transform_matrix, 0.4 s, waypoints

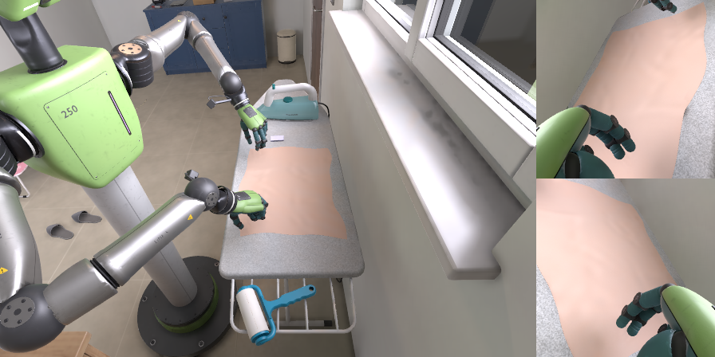R 484 27 923, 0 1 -100, 48 88 1, 42, tips 15 18 124, 24 75 126, 6 75 125, -10 40 66, -22 39 59. L 355 343 930, 2 -1 -100, -91 42 -2, 35, tips 15 -22 124, 24 -72 125, 7 -72 125, -10 -40 66, -21 -39 60. Camera 770 -387 1547, -33 64 -69, 92 38 -8
right matrix: -0.878 0.479 0.002 0.484 0.479 0.878 0.013 0.027 0.004 0.013 -1.000 0.923; gripper: 0.042; thumb: 0.015 0.018 0.124; index: 0.024 0.075 0.126; middle: 0.006 0.075 0.125; ring: -0.010 0.040 0.066; little: -0.022 0.039 0.059
left matrix: -0.417 -0.908 0.019 0.355 -0.909 0.417 -0.014 0.343 0.005 -0.023 -1.000 0.930; gripper: 0.035; thumb: 0.015 -0.022 0.124; index: 0.024 -0.072 0.125; middle: 0.007 -0.072 0.125; ring: -0.010 -0.040 0.066; little: -0.021 -0.039 0.060

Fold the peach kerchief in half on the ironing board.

right matrix: -0.878 0.479 0.002 0.481 0.479 0.878 0.013 0.026 0.004 0.013 -1.000 0.914; gripper: 0.038; thumb: 0.015 0.021 0.124; index: 0.024 0.073 0.126; middle: 0.006 0.074 0.125; little: -0.021 0.039 0.059
left matrix: -0.418 -0.908 0.018 0.353 -0.908 0.418 -0.014 0.347 0.006 -0.022 -1.000 0.919
